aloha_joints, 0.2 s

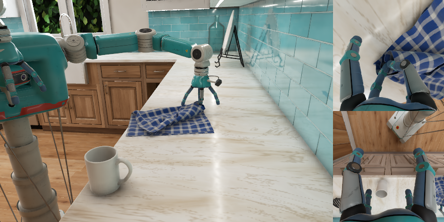R joints 106 28 -69 84 107 -97 -10, 418 1 233, 0 0 -100, 0 100 0, 126, tips 0 -73 123, 72 0 123, 0 72 123, -72 0 123. L joints 47 89 -57 65 -80 81 -50, 407 670 48, -1 0 -100, 81 -59 -1, 0, tips 0 5 120, 75 0 122, 0 -4 123, -75 0 122. Torso joints 478. Camera 1141 -23 401, -77 53 -36, 58 81 -3
[0.828, 1.554, -0.990, 1.126, -1.403, 1.415, -0.868, 0.00, 0.000, 0.005, 0.120, 0.075, 0.000, 0.122, 0.000, -0.004, 0.123, -0.075, 0.000, 0.122, 1.853, 0.482, -1.213, 1.460, 1.867, -1.697, -0.174, 1.00, 0.000, -0.073, 0.123, 0.072, 0.000, 0.123, 0.000, 0.072, 0.123, -0.072, 0.000, 0.123, 0.478]

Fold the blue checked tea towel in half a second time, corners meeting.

[0.839, 1.513, -0.996, 1.105, -1.429, 1.400, -0.839, 0.00, 0.000, -0.012, 0.108, 0.075, 0.000, 0.122, 0.000, 0.027, 0.095, -0.075, 0.000, 0.122, 1.853, 0.482, -1.213, 1.460, 1.867, -1.697, -0.174, 1.00, 0.000, -0.073, 0.123, 0.072, 0.000, 0.123, 0.000, 0.072, 0.123, -0.072, 0.000, 0.123, 0.478]
